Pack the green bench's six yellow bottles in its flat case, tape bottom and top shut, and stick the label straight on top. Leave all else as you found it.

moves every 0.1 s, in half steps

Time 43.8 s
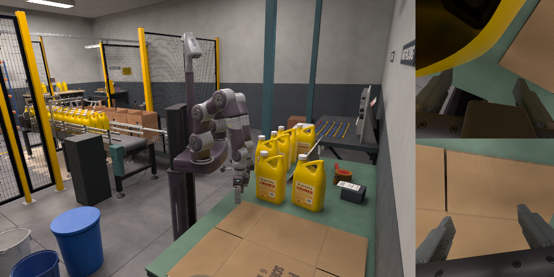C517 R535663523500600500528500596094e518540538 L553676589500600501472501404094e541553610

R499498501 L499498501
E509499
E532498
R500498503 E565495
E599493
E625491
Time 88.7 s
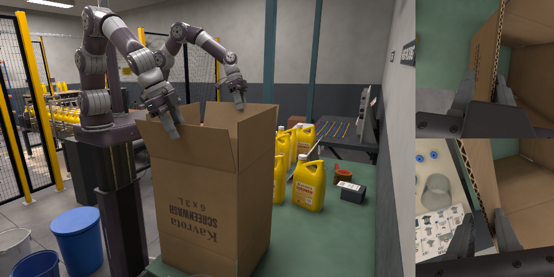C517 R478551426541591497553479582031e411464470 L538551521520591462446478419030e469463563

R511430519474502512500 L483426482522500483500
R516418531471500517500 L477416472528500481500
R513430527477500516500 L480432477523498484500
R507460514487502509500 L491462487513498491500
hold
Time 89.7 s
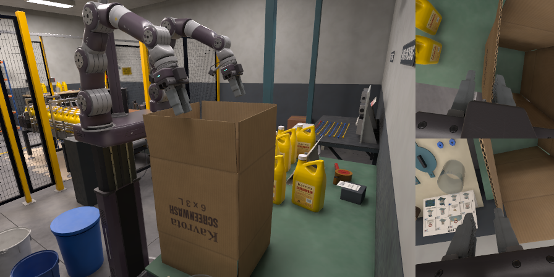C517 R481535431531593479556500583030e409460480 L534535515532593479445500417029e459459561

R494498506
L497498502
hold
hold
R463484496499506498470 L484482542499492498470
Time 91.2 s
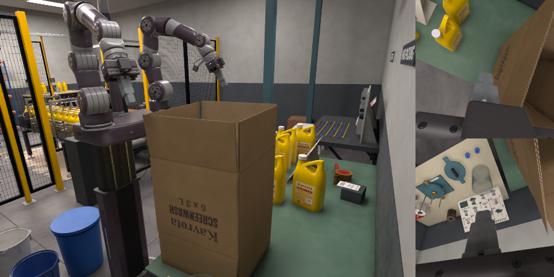C517 R443527430530589465575500567000e382454499 L520527546543589485468500405000e433453575

hold
L500500500
hold
hold
R499498498
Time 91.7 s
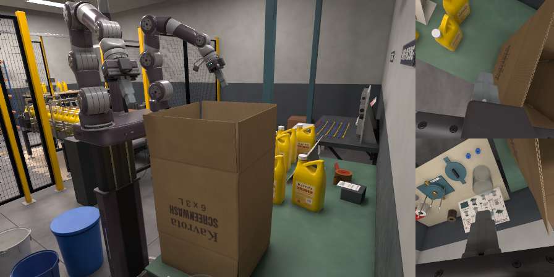C517 R443527430530589466575501566000e382454499 L520527546543589486468500405000e433453575

L503500501
hold
R502500499
hold
L498498501
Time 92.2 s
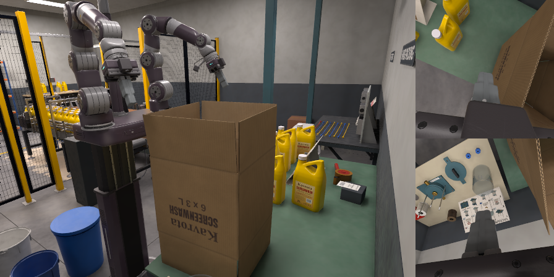C517 R443527430530589466575501566000e382454499 L521528546543589486468500405000e434453575

B498497505
B494489517
B489482528
B489481529
B493489517
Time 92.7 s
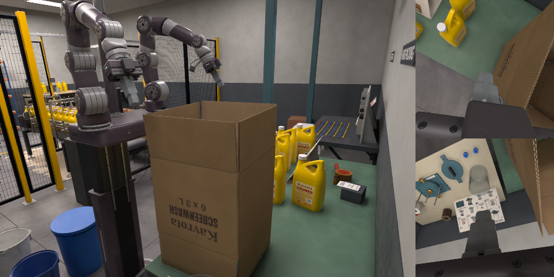C517 R445527430532589467570501571000e379454495 L515528551544589488474500403000e425453574

hold
hold
hold
hold
hold
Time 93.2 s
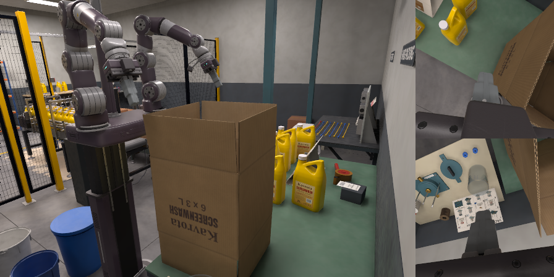C517 R446527430532589468570501572000e378454494 L514528552544589489475500403000e424453574

hold
hold
hold
hold
hold
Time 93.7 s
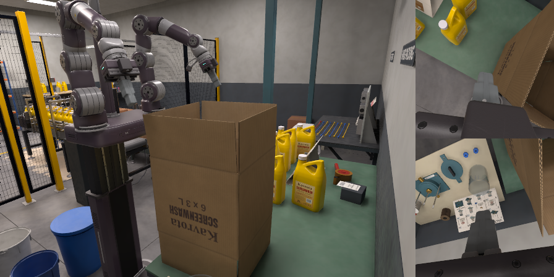C517 R444527430532589468570501572000e378454494 L513527551544589489475500403000e424453574

R545504491490478503500 L489506467501512502500
R584508478482458505500e553490452 L469510433502524503500e501502502
R604510473481450506500e540492466 L460510417502530503500e505492502
R607512474480448505500e568504450 L459510415501530506500e504492500
R608512480478448506500 L453514421501530506500
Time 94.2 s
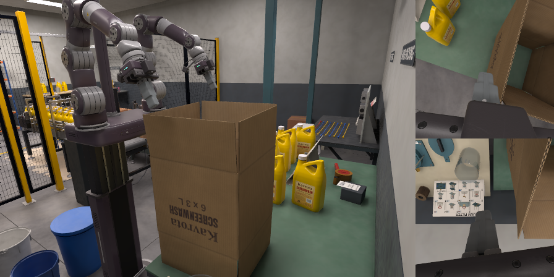C517 R464529425539586468543514589000e391454484 L506530537539590483458501409000e425452575

R610510488477450504500 L449514426501532506500
R610508495476450502500 L445512430500532504500
R607506499476450502500 L441510432500532504500
R605504503476452502500 L436508435501532506500
R607504506476454502500 L432508437501532506500
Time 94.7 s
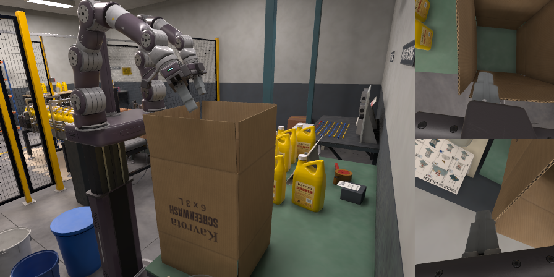C517 R492532423548582470500535594000e409460474 L492533518530592476435502424000e427452575

R608502512475454500500 L430506441501530506500
R609498519473454501500 L428504446501530506500
R608494524473456501500 L425500453503532505500
R605494528475456500500 L423500456503532505500
R603494532474458499500 L418500461503532505500
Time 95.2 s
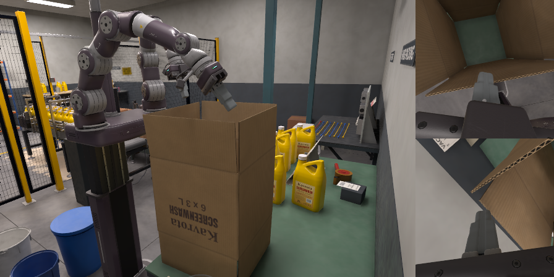C517 R520532427557578473463554576000e426469471 L474534504520594472417501445000e428452574

R602496534474458499500 L418502464503530505500
R602496539474458499500 L421508469503530505500
R601500540474460499500 L427518472503528505500
R592520540478464501500 L437534478502522503500
R576546537484470504500 L452550484502518503500
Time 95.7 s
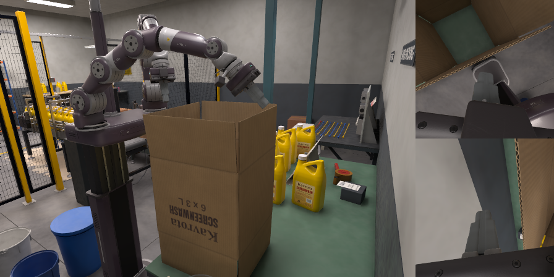C517 R546534436564573478440566545000e444485471 L456538496511595471406501466000e429452572

R544576526492480507500 L474568490
R513590518499490510500 L493576492
R475564521504498516500 L520556486498494501500
R448528529509502520500e498496504 L540530477497488499500e523502448
R433504536510502522500e481462511 L549512472496486498500e516500468
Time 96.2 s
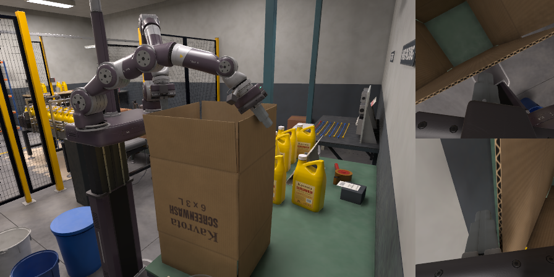C517 R548550443556581483429558540000e449494472 L458552492510595471406500467000e433454560

R429502538510502522500e488472507 L552508471494486497500e524506461
R431506537508500518500e476454514 L557510470491488496500e514504476
R436512536506500515500e473450513 L558516469490488494500
R437520535507500517500 L555522471489490492500
R438524533506500519500 L549530472490490494500
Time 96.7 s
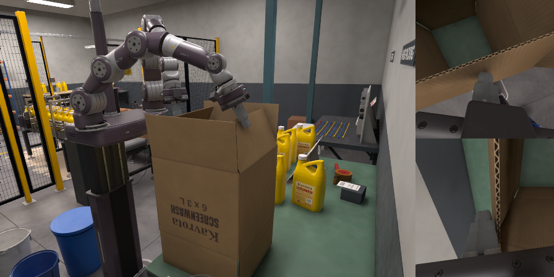C517 R532553452543589489421543544000e442482476 L471557484516593466410499457000e439457551

R440532532505502518500e491492505 L542538476490492494500e530516456
R443538530505502518500e489488509 L537544479493492495500e519510473
R448542529506500519500 L529552486493494495500
R449550529507500521500 L520558491495496496500
R456554525506500519500 L511562499495498496500
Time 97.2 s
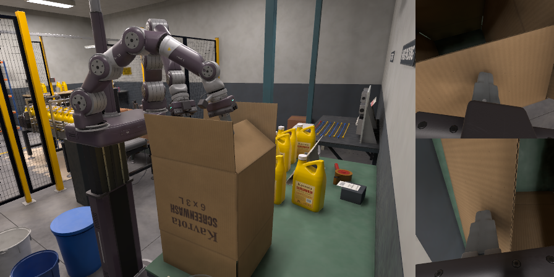C517 R518564459528596493416528547000e440480478 L481569478521589461412500452000e446464541

R462560519504500516500 L499562503494500497500
R470564517503500514500 L485564511497502499500
R474562515502502512540 L475564516504502502500
R473540517503502510540 L476546514
R465516520502500508540 L485518506
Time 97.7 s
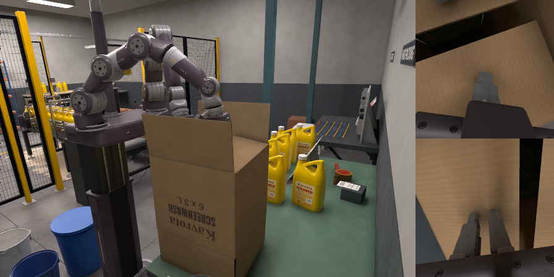C517 R511578463516599496414516548033e443484478 L479583480523588459412500452000e450470533

R462504522501500506540
R462506519502500508540
R476516511502500508523
R490526506503500510500 L493494504504502503500
R498520501 L489460513513502507500
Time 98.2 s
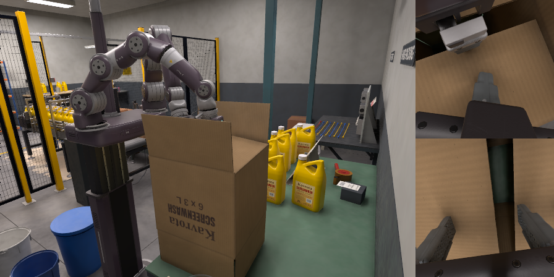C517 R504581467510599498413510548094e443484479 L479582480522589459412500453000e449470534

L486420524520500512500
R500502500 L487396530520498512500
L493394536517496509500
L509398545509490504500
L524402551500484500500
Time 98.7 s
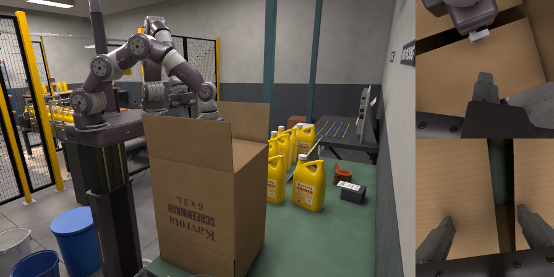C517 R504582467509600498413508548094e443485479 L478559488517594472414500450000e442458550

L531404556496482497500
L534406556496482498500
L542416561498480497500
L552430567499476498500
L565452574500472500500
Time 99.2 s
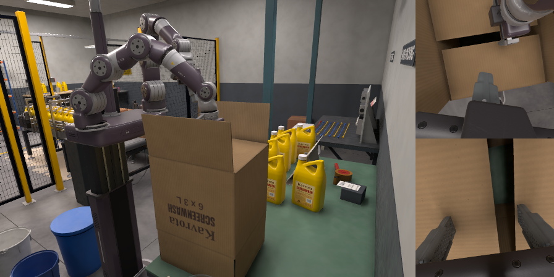C517 R504582467509600498413509548094e443485479 L489537503523593471424499435000e434453567

L576474577502468499500
L581488578503466501500
L583496577504466502500
L583502577505464502500
L582508576504466500500
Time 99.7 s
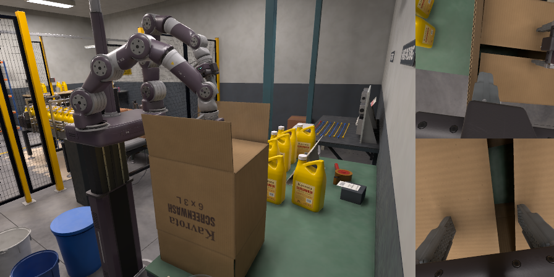C517 R504582467509600498413508548094e443485479 L510534522529594480446498416000e438453567

L567532561505472502500
L545562543505480504500
L518584515505492504500
L495584487504502502500
L475556459504512502500
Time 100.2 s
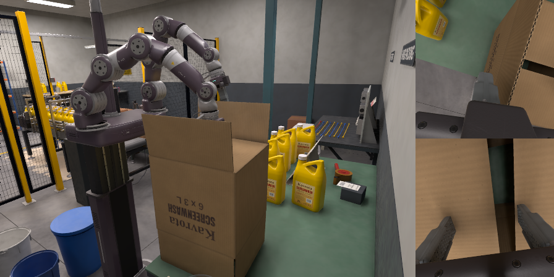C517 R504582467509600498413508548094e443485479 L520550530527595486457499410000e451457563

L463522443503518501500
L458506434500522500500
L457504432499522498500
L458512434498522501500
L460520438498520501500
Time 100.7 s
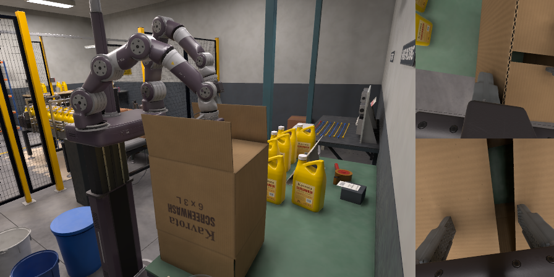C517 R504582467508600498413508549094e443485479 L511554514525595483442501419000e450458557

L465530442498518501500
L468538447498516501500
L479530466498512501500
hold
hold
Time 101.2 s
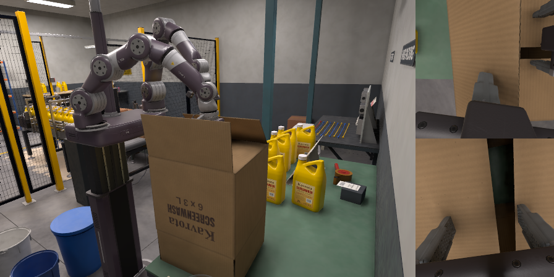C517 R504583467508600498413508548094e443485479 L505560504523595480433500426000e452460551

hold
L490528487501504502500
R499492498499500498460 L484548475501506502500
R486458499500500496460 L486542480500506500500
R470418501499500489460
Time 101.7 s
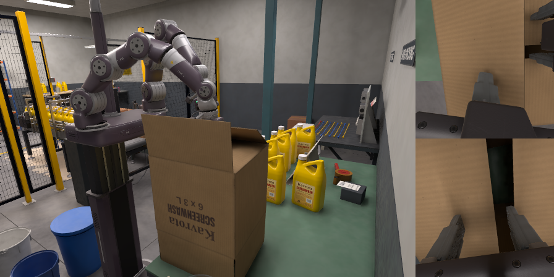C517 R503580467509600498413509548053e441482479 L503567500521595479430500429000e454463547

R463396503498500488460 L497502502500500500500
R460390502498500488460 L497500504
R463392496497500486500
R466392489495498482500
R468392484493498479500
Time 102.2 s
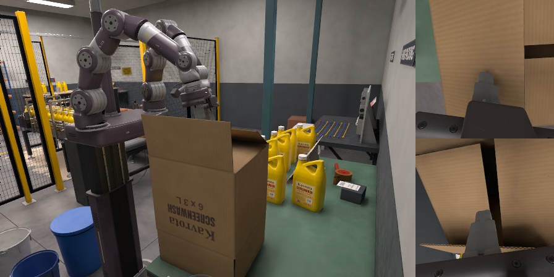C517 R494553466523597495415523547000e420464483 L503567500521595479430500429000e455463547

R464396477491500480500
R453414458491500484500
R442436438491502492500
R435462422490502499500
R430484413491504505500
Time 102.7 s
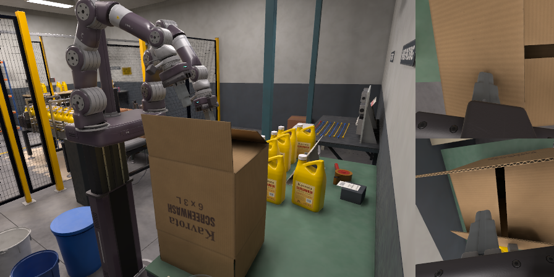C517 R481534453534593487418536545000e401455484 L503567500521595479430500429000e455463547

R430498409492504507500
R432508412492504509500
R444536429497504515500
R460566454505502520500
R484584488510502522500
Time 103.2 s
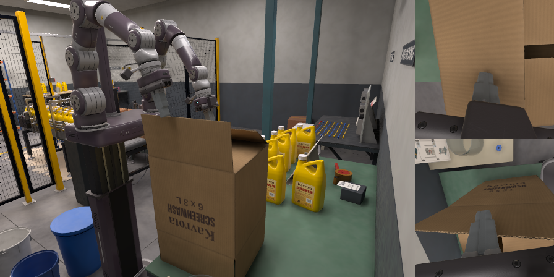C517 R466541434524596485416528547000e400456478 L503567500521595479430500429000e455463547

R505582518511500519500
R520554544507500512500
R529520559504500503500
R532502569503500498500
R534502568503498498500
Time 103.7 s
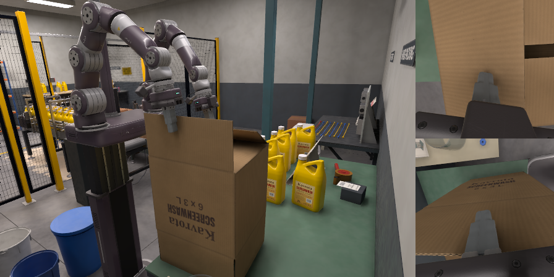C517 R472553445515598492414517548000e410460477 L503567500521595479430500429000e455463547

R535510565503498498500
R534520564
R530532561505500497500
R527542556
R525552548
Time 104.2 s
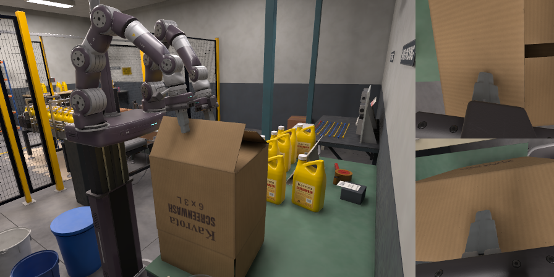C517 R480559460516598494414517548000e416463481 L503567500521596479430500429000e455463547

R520560539503498498500 L498504501
R510564526 L498526497
R501566511 L497550495500500500500
R496568497 L501564502
R490558487 L507556512500498500500
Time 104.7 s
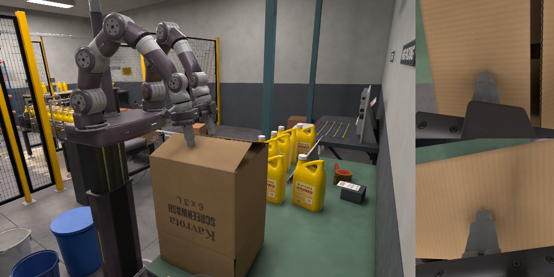C517 R483575466517598495414517548000e426469480 L503575500521595479430500429000e458467543

R482506469498500501500 L516508532500490500500
R473450456 L523452549500486500500
R465420451496500500500 L524420558502484499500
R460414454 L517414559502484499500
R460410458496502500500 L513410555502484499500
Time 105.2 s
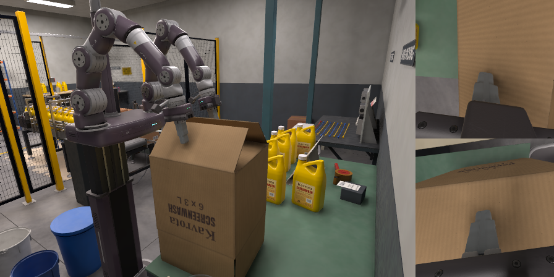C517 R477565456517598494414518548000e417464478 L508565510523595481438500422000e454461553

R461408463495502498500 L510408554500486500500
R459410468494500497500 L505410554500486500500
R459416472 L503416551503488501500
R471444482497500499500 L500444532503492501500
hold
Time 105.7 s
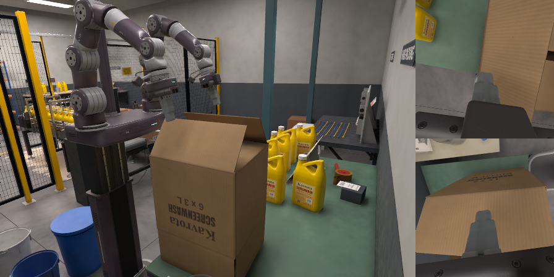C517 R468544449520598491415522547000e401456481 L509544522525595483446499416000e443455564

R498496497
L503500501
hold
hold
R483492491503534494540 L485488522498498497500
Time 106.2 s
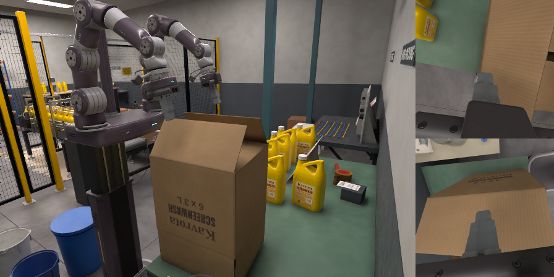C517 R468544448519598490414521547000e401456481 L510544522525596484447500415000e443455564

R469490481508566489540 L472478541497494495500
R462488478511580487540 L465472547497492495500
R462490478511580487528 L466474545498494497500
R465490478511578487500 L479484528
R467492477513578486500 L494494510
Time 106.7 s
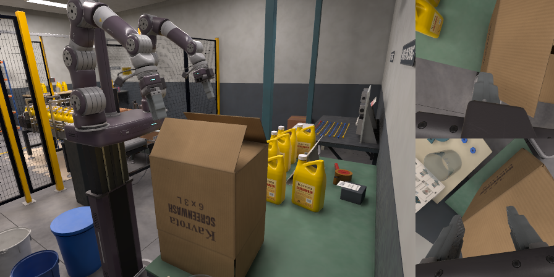C517 R460542443523596485465522591064e394455483 L503539532529594483450499413000e432453571

R467492478513578486500
R468492479513580486500
R467490482512578484500e476488511 Le500502500
R463490484513578483500e490492506 Le500494500
R462490485513578481500e477490513 Le502496499
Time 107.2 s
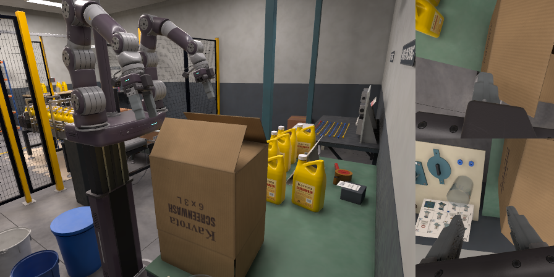C517 R451539437525595480536510593064e388453486 L503539532529594483450500413000e432452571

R464490488511572482500
R477494492508546489500
hold
hold
hold
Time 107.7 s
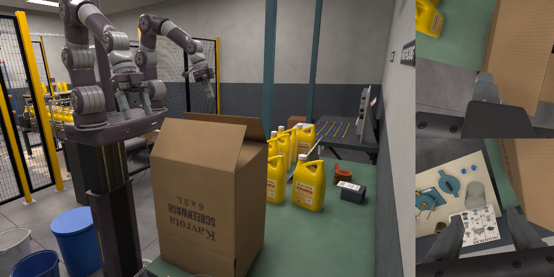C517 R446538435526594477566500575064e385452488 L503539532529594483450500413000e432452571

hold
R498498501500500500500
R499498503
hold
hold
hold
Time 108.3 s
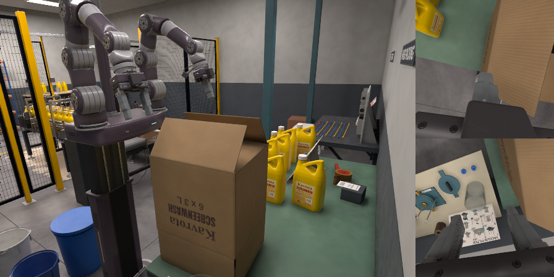C517 R447538435526594477566500575064e385452488 L503539532529594483450500413000e432452571

B500503500
B502511500
B504524500
B506537500
B508547500
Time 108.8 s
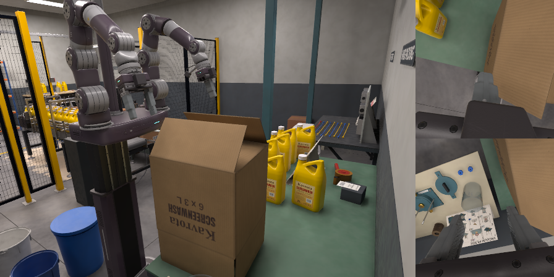C517 R451539441526594478566499575064e390452495 L507538537529594484450500413000e438452578

B510555500
B511561500
B511564500
B511563500
R496500497 B510559500
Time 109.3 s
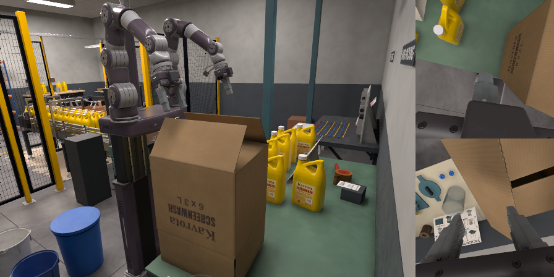C517 R473538467525594477566500575064e411452520 L529539564529594483451500413000e458452603

B509553500
B507545500
B505534500
B503521500
hold
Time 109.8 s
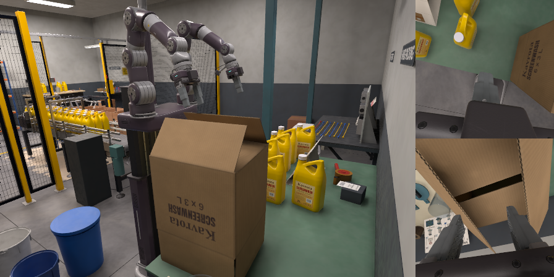C517 R487538485525594477566501575064e424452536 L543539581529594483451499413000e471452619

B502503501
B505505502
B508510504
B510515505
B513519507
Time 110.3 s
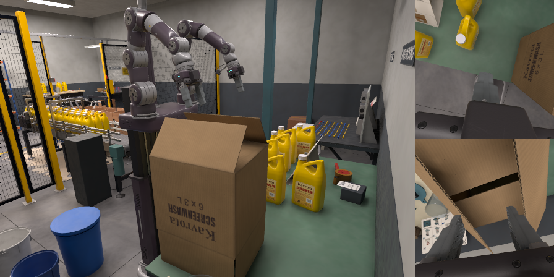C517 R490539485526594478566500575064e429452539 L546538582530594484451500413000e476452622

B516523508
B518527510
B520531511
B523534513
B526538514
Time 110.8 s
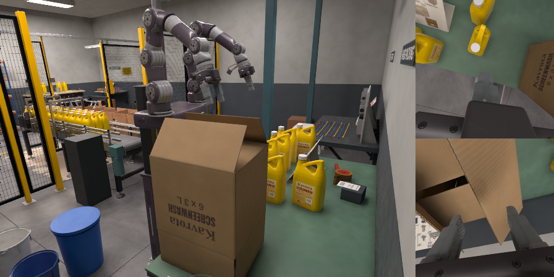C517 R510538496527594479563500578064e447452546 L562538595530594485455500411000e490452632

B528542515
B530545516
B532548517
B534551518
B536553519
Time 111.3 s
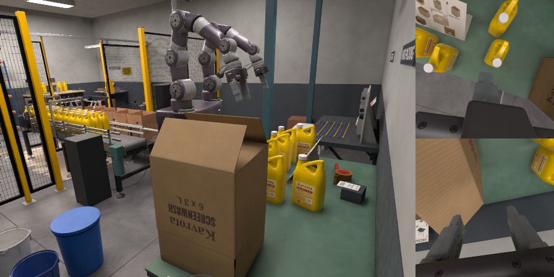C517 R542538515528594480558500582064e475452561 L588539617531594486460500408000e513452648

B537555520
B538558521
B539560521
B541561522
B542562523
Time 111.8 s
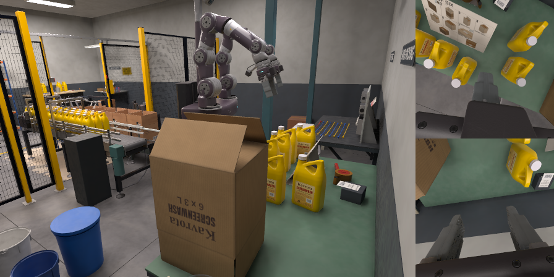C517 R579538540529594482552500586064e509452581 L617539646532594489467500406000e540452672

B542564523
B542564523
B543565523
B543565523
B543565523
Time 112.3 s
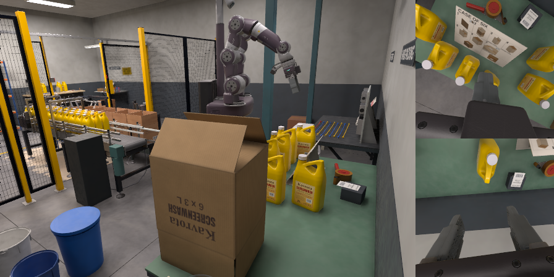C517 R619538572531594485544500590064e545452607 L648539680532594491475500403000e569452700

B543564523
B542563523
B541563523
B541561522
B540560521
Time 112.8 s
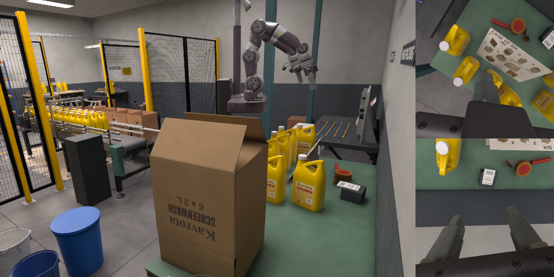C517 R655538607532594487536500593064e578452635 L675539717533594494483500401000e594452729

B538558521
B537556520
B536553519
B534551518
B532548518
